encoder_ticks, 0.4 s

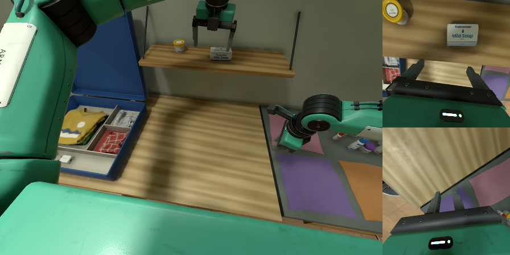R joints 106 62 -113 133 80 -75 4, 455 -266 191, 18 0 -98, 91 -38 16, 30. L joints 113 13 -94 72 98 -91 53, 696 20 427, 25 1 -97, -8 -100 -4, 110. Torso joints 643. Base. Head 9 52. Camera 131 9 647, 61 10 -79, 15 -99 0
3259,2757,758,3561,2953,1194,2089,30,3328,2199,979,2863,3158,1013,2650,110,643,0,0,2048,2147,2634

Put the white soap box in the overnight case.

3259,2757,758,3562,2954,1194,2090,30,3308,2079,983,2642,3151,999,2643,110,643,0,0,2048,2145,2634
